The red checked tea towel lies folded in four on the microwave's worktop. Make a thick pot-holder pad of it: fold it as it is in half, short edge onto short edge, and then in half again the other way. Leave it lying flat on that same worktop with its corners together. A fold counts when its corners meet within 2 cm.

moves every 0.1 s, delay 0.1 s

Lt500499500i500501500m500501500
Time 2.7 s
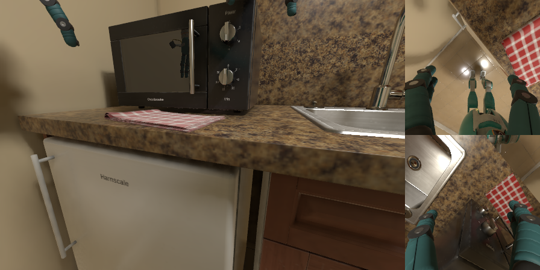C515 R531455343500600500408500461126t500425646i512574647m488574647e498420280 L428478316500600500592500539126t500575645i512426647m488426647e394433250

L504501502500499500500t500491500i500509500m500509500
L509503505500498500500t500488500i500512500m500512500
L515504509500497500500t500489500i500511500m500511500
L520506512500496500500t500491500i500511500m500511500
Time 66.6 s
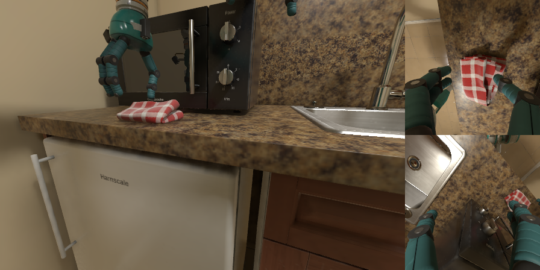C515 R531455343500600500408500461126t500425646i512574647m488574647e498420280 L463500340495600492548509587077t500547646i512454647m488453647e433445277

L499521501
L499511501
hold
L499507499
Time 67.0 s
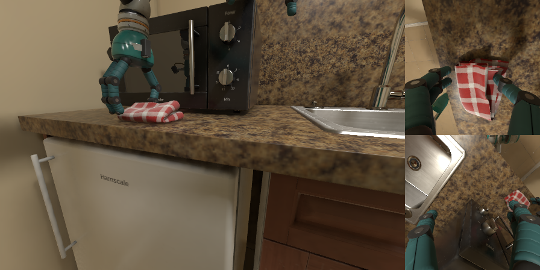C515 R531455343500600500408500461126t500425646i512574647m488574647e498420280 L463507341495600493551508586076t500547645i512454647m488453647e432449278

hold
Lt500496500i500504500m500504500
L499507500501499499500t500488500i500511500m500512500
L500508501503499498500i500511500
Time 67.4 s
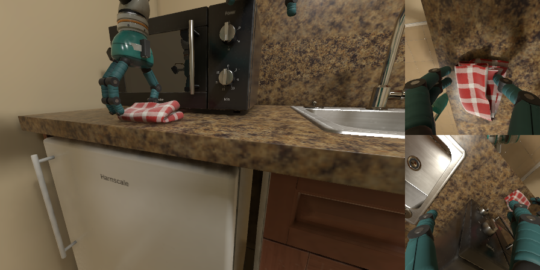C515 R531455343500600500408500461126t500425646i512574647m488574647e498420280 L463508341496600494551507586075t500546645i512454647m488454647e431448277

L500507501502500499500t500488501i500512500m500512500
L500505501499500500500t500497500i500501499m500501499
L500505501t500493499i500504499m500504499
L500505501t500489499i500506499m500506499
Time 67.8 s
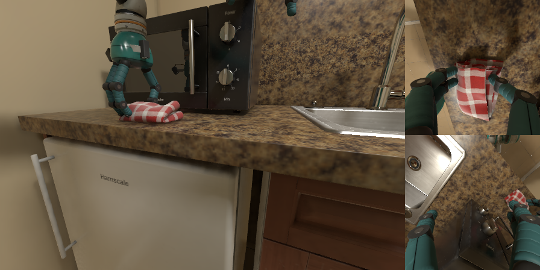C515 R531455343500600500408500461126t500425646i512574647m488574647e498420280 L463508342499600499551501586055t500538645i512466647m488466647e428448277

L500505502t500489499
L501505502497500502500i500506499m500506499
L501505502t500492499i500507499m500506499
L501505502497499502500t500492499
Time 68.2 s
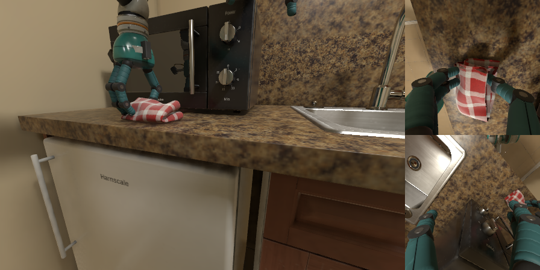C515 R531455343500600500408500461126t500425646i512574647m488574647e498420280 L464508343498600498551503586045t500531644i512469646m488470646e431449277

L501505502497499502500m500505500
L501505502497500502500t500495500
L501505503497500501500t500498500i500503500m500502500
L501505503496500501500t500499501m500501501
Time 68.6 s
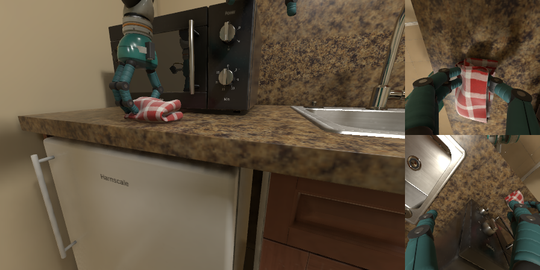C515 R531455343500600500408500461126t500425646i512574647m488574647e498420280 L465508344496600495551506586037t500527644i512472645m488474645e436450279

L501505502496500502500m500500501
L500505502t500502502i500501501
L500505501
hold
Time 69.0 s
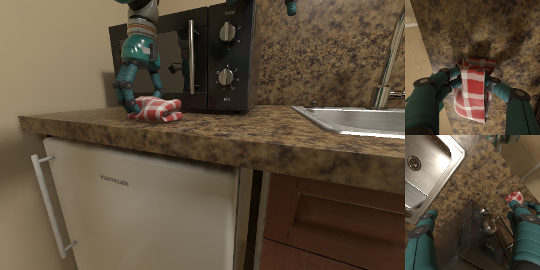C515 R531455343500600500408500461126t500425646i512574647m488574647e498420280 L465508345495600492551510586035t500525644i512472646m488473647e442452280

Lt500503501i500503500
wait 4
L499506500504499498500
L498507498509499495500
L497508497512500492500e453487489
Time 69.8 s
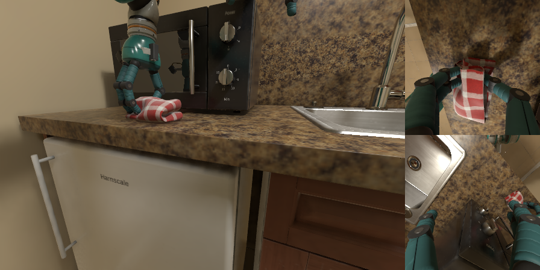C515 R531455343500600500408500461126t500425646i512574647m488574647e498420280 L465508345496600495551507586035t500525644i512471647m488473647e439451279

L498509498513500491500
L499508498512500492500i500502500
L499507498
L500507500
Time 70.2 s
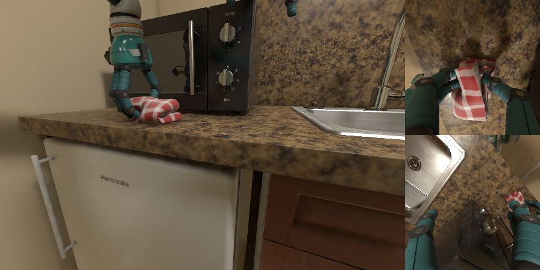C515 R531455343500600500408500461126t500425646i512574647m488574647e498420280 L465509344506599511551487585037t500527645i512472646m488473646e421446274

L501507501500500499500
L501507501
hold
hold
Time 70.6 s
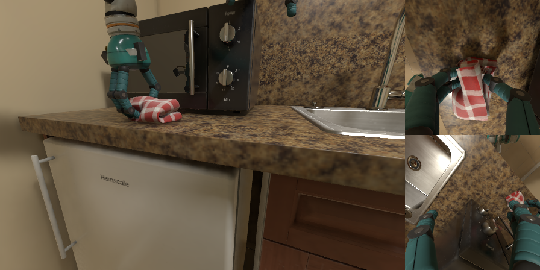C515 R531455343500600500408500461126t500425646i512574647m488574647e498420280 L465509344508599515551483585037t500528645i512473646m488474646e419446273

hold
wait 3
L501497501t500501501i500499501m500498501
L501487501t500507501i500493501m500492501
L500478503496499502500t500515501i500485501m500485501
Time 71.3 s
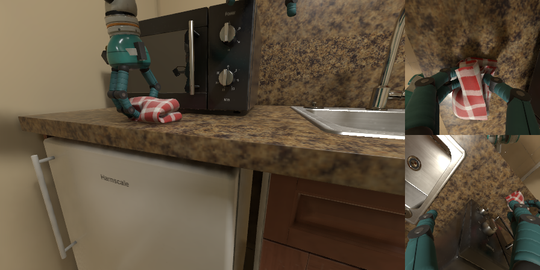C515 R531455343500600500408500461126t500425646i512574647m488574647e498420280 L465508344508599514551484585038t500528645i512473646m488474646e419446273

L500474502492498505500t500517500i500483500m500482500
L502475501490492505500t500513499
L502479501491483504500t500507499i500492499
L501485500494475503500
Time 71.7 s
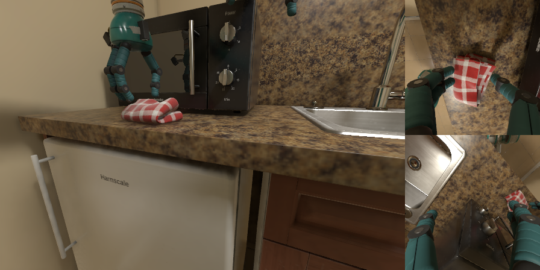C515 R531455343500600500408500461126t500425646i512574647m488574647e498420280 L465498344503600505546495588070t500544646i512457647m488457647e429443275

L501490499498470502500
L502493498500468501500
L502494497500467500500
L503496496500467500500
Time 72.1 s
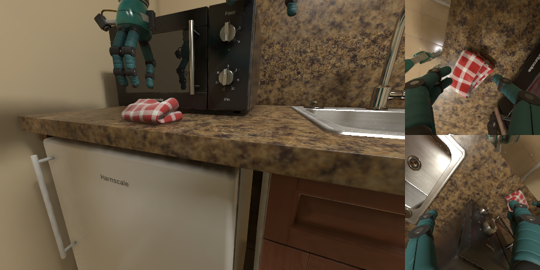C515 R531455343500600500408500461126t500425646i512574647m488574647e498420280 L466493344499600500506500600076t500547645i512454647m488454647e435441276

L504496496500467500500
L504497496500467500500
L504497495500467500500
L505498494500468500500
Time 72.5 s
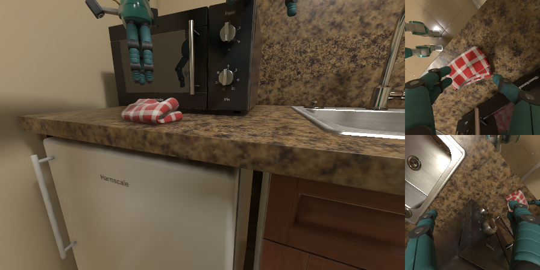C515 R531455343500600500408500461126t500425646i512574647m488574647e498420280 L467491342500600500464500593076t500547645i512454647m488454647e435438275

L506499495500468500500
L506500495500473500500
L505500496500479500500
L502500497500488500500
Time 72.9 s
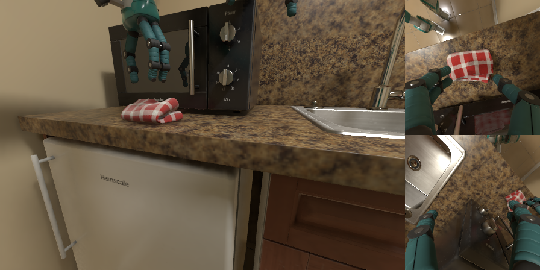C515 R531455343500600500408500461126t500425646i512574647m488574647e498420280 L469491340500600500422500563076t500547645i512454647m488454647e434436273

hold
hold
L500500500499500500500
hold
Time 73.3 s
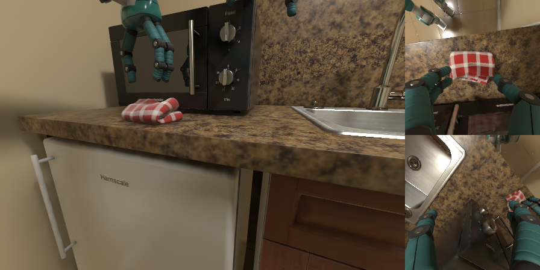C515 R531455343500600500408500461126t500425646i512574647m488574647e498420280 L470491339500600500416500554076t500547645i512454647m488454647e434435273

L500500500500500500500
hold
hold
L501501500500510500500t500499500i500501500
L502501499499521500500t500495500i500503500m500503500
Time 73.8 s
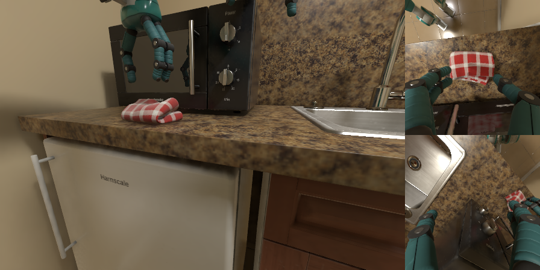C515 R531455343500600500408500461126t500425646i512574647m488574647e498420280 L470490339500600500416500554076t500547645i512454647m488454647e434435273

L502501497499528500500t500499500i500501500m500500499
L502501497499531499500i500501500m500501500e500501501
L502503498498531499500
L502503498498532500500
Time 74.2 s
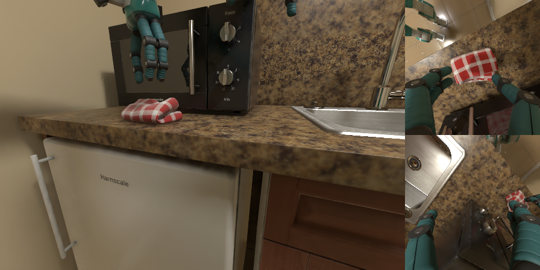C515 R531455343500600500408500461126t500425646i512574647m488574647e498420280 L471491338500600499442501581072t500545645i512455647m488455646e434436274

L502503498499532500500
L502505498499532499500
L501506498499532499500
L501506498499532500500
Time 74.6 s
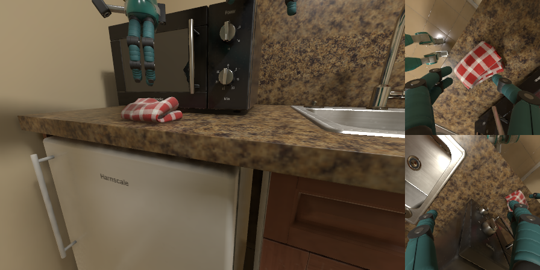C515 R531455343500600500408500461126t500425646i512574647m488574647e498420280 L471492337499600497480503598073t500545645i512455647m488455647e434438274

L502506498498532500500
L502507498498532500500
L501508499499531499500
L501511499499529499500
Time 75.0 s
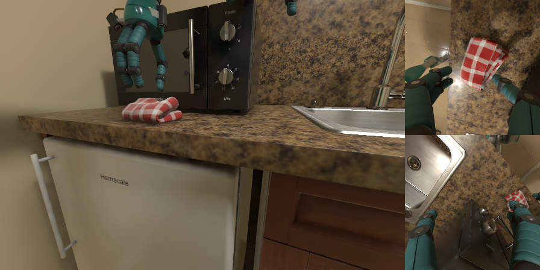C515 R531455343500600500408500461126t500425646i512574647m488574647e498420280 L472495336497600495534506594073t500545645i512455647m488455647e434440275

L501519498499519500500
L501527498500508500500
L501527499500502500500
L500521500
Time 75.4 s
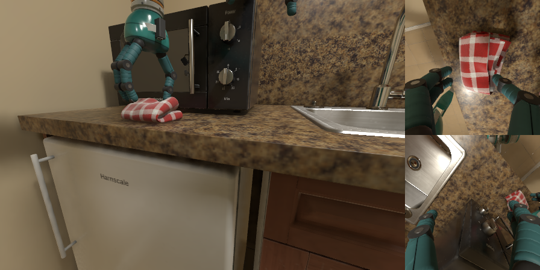C515 R531455343500600500408500461126t500425646i512574647m488574647e498420280 L473503336496600495559506580073t500545645i512455647m488455647e433444277

L500512500
hold
hold
hold
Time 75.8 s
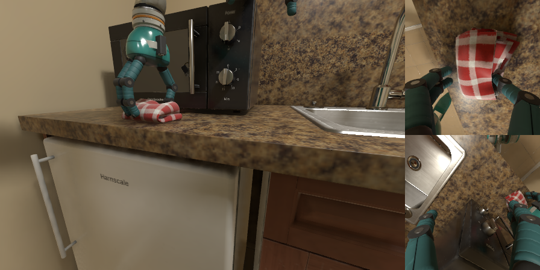C515 R531455343500600500408500461126t500425646i512574647m488574647e498420280 L473508336496600496560506580073t500545645i512455647m488455647e432447277

Lt500501501
L500503500t500492501i500509500m500508500
L501504501498500501500t500488501i500512500m500512500
L501504502t500488500i500512500m500512500
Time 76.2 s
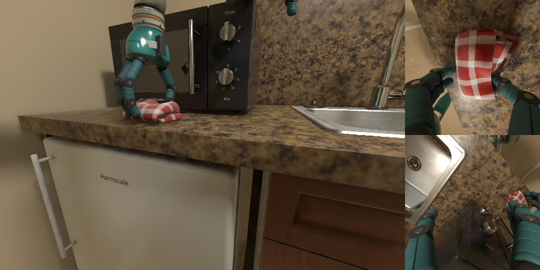C515 R531455343500600500408500461126t500425646i512574647m488574647e498420280 L473508336497600496560505580067t500543645i512459647m488458647e432447277

L501504502t500488500i500512500m500512500
L501504501498500502500t500498500i500502500m500502500
L501504501t500494499i500504499m500505499
L501504502t500490498i500507498m500507498
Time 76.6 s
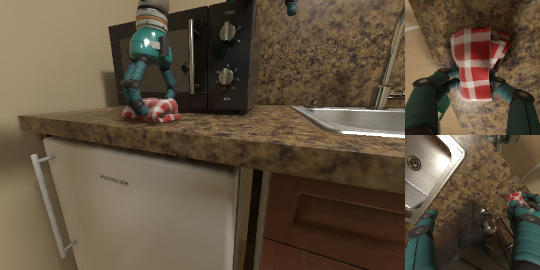C515 R531455343500600500408500461126t500425646i512574647m488574647e498420280 L474508337496600495560507580049t500534645i512469647m488468647e434448278

L502504502498499501500
L502504502t500492499i500506499m500506499
L501503502498500501500t500494500i500505500m500505500
L501503502498500502500t500494500i500504500m500506500
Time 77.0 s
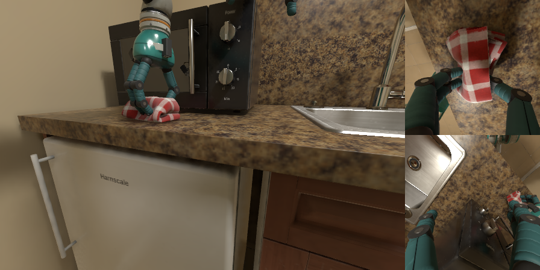C515 R531455343500600500408500461126t500425646i512574647m488574647e498420280 L475508338495600494559508580035t500526644i512475645m488474645e437449278

L502503502498500502500
L502503502498500501500t500497500i500503500m500504500
L502503502498500501500t500499501
L502503502498500501500t500501501i500501501m500503500
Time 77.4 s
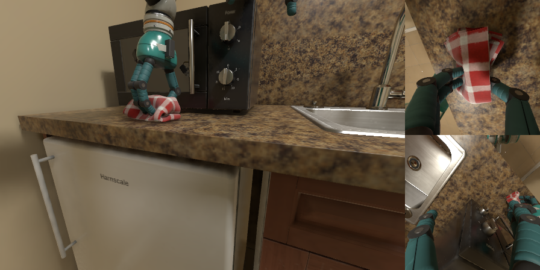C515 R531455343500600500408500461126t500425646i512574647m488574647e498420280 L475508339494599492559510580030t500523644i512477646m488475646e441450279

L502503502498500501500t500502501m500503500
hold
Li500501500
hold
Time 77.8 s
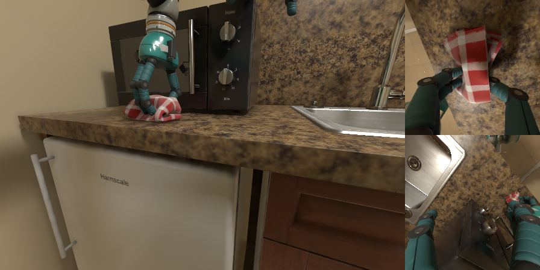C515 R531455343500600500408500461126t500425646i512574647m488574647e498420280 L476508340493599490559512580031t500523644i512476647m488474647e445451280

Lt500503501m500503499
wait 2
L500504500505500497500
L499505499510500493500
L498506498511500491500i500501500e459489492
L499506498511500491500m500502500e462492490
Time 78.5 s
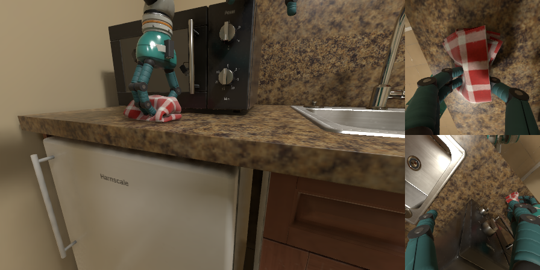C515 R531455343500600500408500461126t500425646i512574647m488574647e498420280 L475508340497600497560504580031t500523644i512476647m488474647e436449278

L500507499510499492500
L500508499509499493500
L501509500506500495500
L501509500
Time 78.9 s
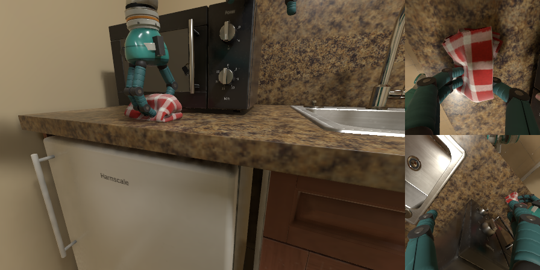C515 R531454343500600500408500461126t500425646i512574647m488574647e498420281 L475508339508599513559485580032t500526645i512477646m488476646e423445275

hold
hold
hold
hold
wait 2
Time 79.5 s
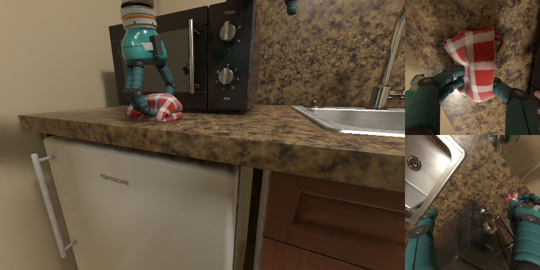C515 R531454343500600500408500461126t500425646i512574647m488574647e498420281 L475508339509598515559483579031t500526645i512478645m488477646e421445274

L501499501t500502500i500496501m500498501
L501489502499500499500t500510501i500488502m500490502
L501480503496500502500t500518501i500480501m500481501
L501473502492499506500t500519500i500479500m500480500
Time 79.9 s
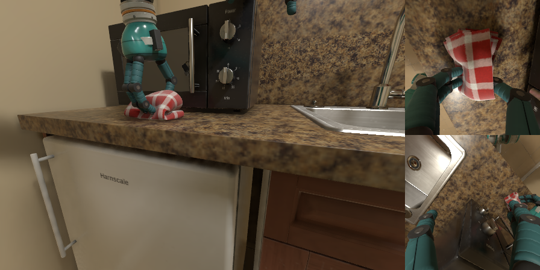C515 R531454343500600500408500461126t500425646i512574647m488574647e498420280 L475506339510599513559483579037t500528645i512475646m488474647e422444274

L502474501490491507500
L502479501491482505500
L499486500495474503500i500497500
L498490500498469502500
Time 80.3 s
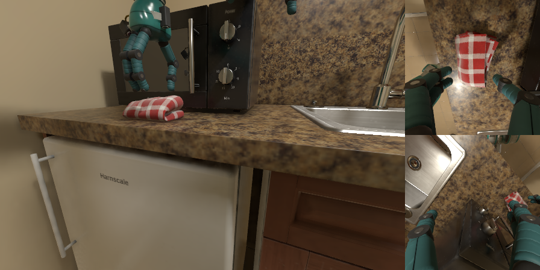C515 R531454343500600500408500461126t500425646i512574647m488574647e498419280 L475495339501600501544499590075t500547645i512455646m488455647e434441276

L498493500500467501500
L498494500500467500500
L497496499500467500500
L496496500500467500500
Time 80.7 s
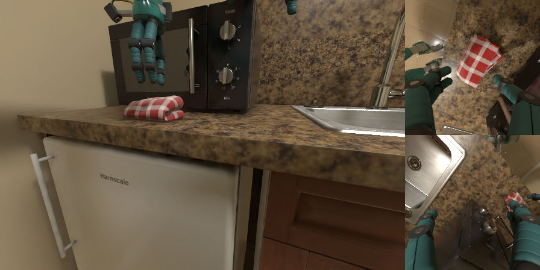C515 R531454343500600500408500461126t500425646i512574647m488574647e498419280 L474491339500600500496500600076t500547645i512454647m488455647e436438275

L496496500500467500500
L495497499500467500500
L494499499500466501500
L494499500500467501500e500493497
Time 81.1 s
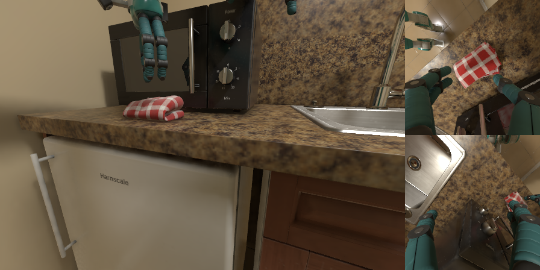C515 R531454343500600500408500461126t500425646i512574647m488574647e498420280 L472490339500600500449500586076t500547645i512454647m488455647e435436274

L495499500500472500500
L496499499500478500500
L497501499500488500500
hold
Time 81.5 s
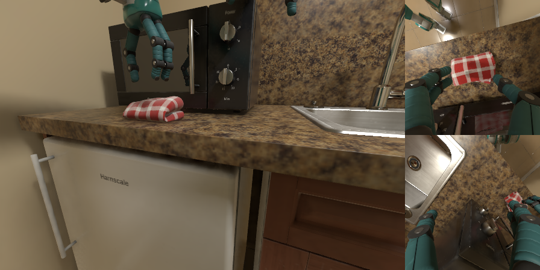C515 R531455343500600500408500461126t500425646i512574647m488574647e498420280 L470490339500600500420500560076t500547645i512454647m488455647e435434273

L500501500
hold
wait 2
L498500502500511500500t500502500i500498500m500497500
L495501504500523500500
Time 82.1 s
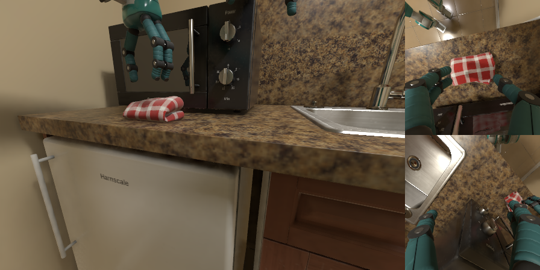C515 R531455343500600500408500461126t500425646i512574647m488574647e498420280 L470490339500600500421500561076t500547645i512454647m488455647e434434273

L494502505501529500500
L494502505501532500500m500499500
L494503505501534500500
L495504504501534500500
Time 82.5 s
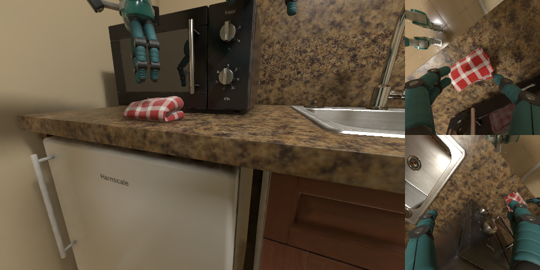C515 R531455343500600500408500461126t500425646i512574647m488574647e498420280 L468491341500600501455499589079t500549645i512452647m488452647e433436274

L494505504501534500500
L495506504501534500500
L495508503501533500500
L496509503502534499500
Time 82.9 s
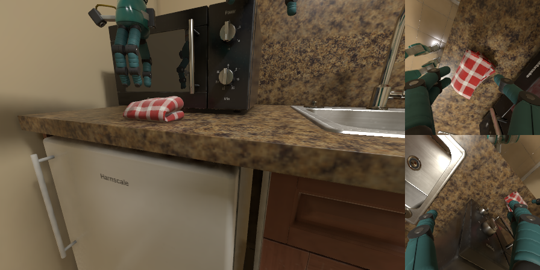C515 R531455343500600500408500461126t500425646i512574647m488574647e498420280 L466493343500600502505498600079t500549645i512452647m488452647e431439275

L496510503501533499500
L497512503501531500500
L498521502501519500500
L498530501500507500500
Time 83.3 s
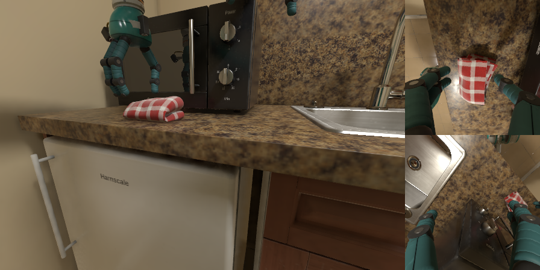C515 R531455343500600500408500461126t500425646i512574647m488574647e498420280 L464498344502600504549496587079t500549645i512452647m488452647e429443275

L498530501500501500500
L499524501
L499513500
hold
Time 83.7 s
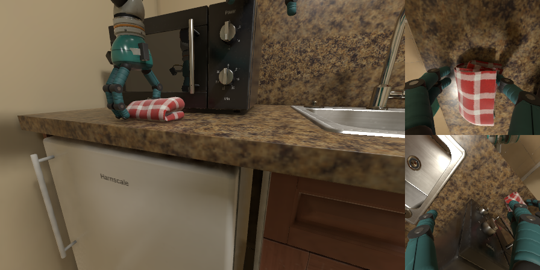C515 R531455343500600500408500461126t500425646i512574647m488574647e498420280 L463509344502600504551496586080t500549645i512452647m488452647e427449276

hold
Lt500500501
L500503500
hold
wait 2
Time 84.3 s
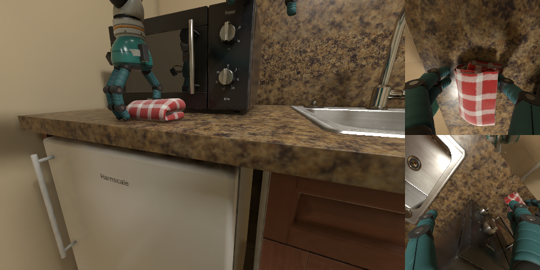C515 R531455343500600500408500461126t500425646i512574647m488574647e498420280 L463509345503600505551495586080t500550645i512452647m488452647e426449276

L500503500t500495500i500505500m500505500
L501503502
L501503502500500500500i500505500m500505500
L501503502t500497500i500505500m500505500
L501503502t500497500i500505500m500505500
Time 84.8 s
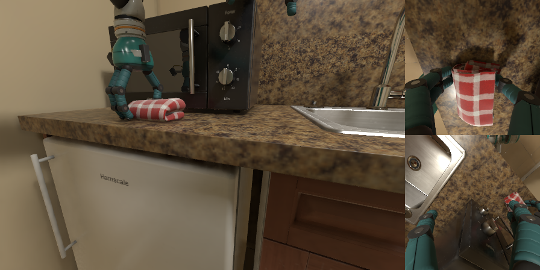C515 R531455343500600500408500461126t500425646i512574647m488574647e498420280 L464509345503600506551493586072t500546645i512457647m488457647e426449276

L502503502
L502503502i500501500m500501500
L501502502t500494500i500504500m500504500
Lt500491500i500507500m500506500
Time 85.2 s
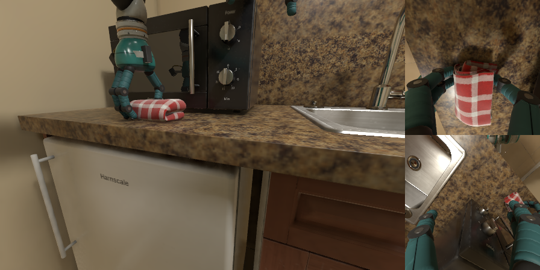C515 R531455343500600500408500461126t500425646i512574647m488574647e498420280 L465510347503600506551494586066t500543645i512460647m488460647e428450277

L500502500t500490499i500508499m500508499
Lt500492500
Li500504500
Lt500497500m500503500
Lt500498500m500502500
